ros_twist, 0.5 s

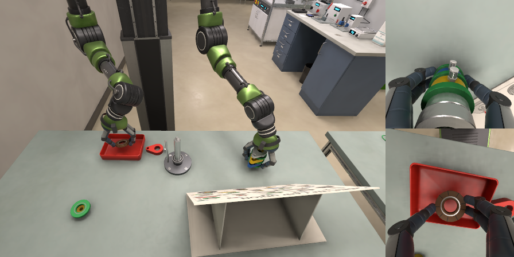R 374 -162 901, 0 0 -100, -5 100 0, 50, tips 0 -33 145, 12 34 146, -12 33 146. L 561 357 879, 3 -7 -100, 83 56 -1, 49, tips 0 33 145, 12 -33 146, -12 -34 146. Base. Camera 919 -17 1482, -68 19 -70, 24 97 4

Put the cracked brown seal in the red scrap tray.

right_twist: {linear: {x: -0.001, y: -0.001, z: -0.035}, angular: {x: 0.00, y: 0.00, z: 0.00}}
right_gripper: {position: 0.036}
right_thumb: {thumb_x: 0.000, thumb_y: -0.024, thumb_z: 0.005}
right_index: {index_x: 0.000, index_y: 0.020, index_z: 0.004}
right_middle: {middle_x: 0.000, middle_y: 0.020, middle_z: 0.004}
left_twist: {linear: {x: 0.000, y: 0.000, z: 0.000}, angular: {x: 0.00, y: 0.00, z: 0.00}}
left_gripper: {position: 0.034}
left_thumb: {thumb_x: 0.000, thumb_y: 0.000, thumb_z: 0.000}
left_index: {index_x: 0.000, index_y: 0.000, index_z: 0.000}
left_middle: {middle_x: 0.000, middle_y: 0.000, middle_z: 0.000}
cmd_vel: {linear: {x: 0.000, y: 0.000}, angular: {z: 0.000}}
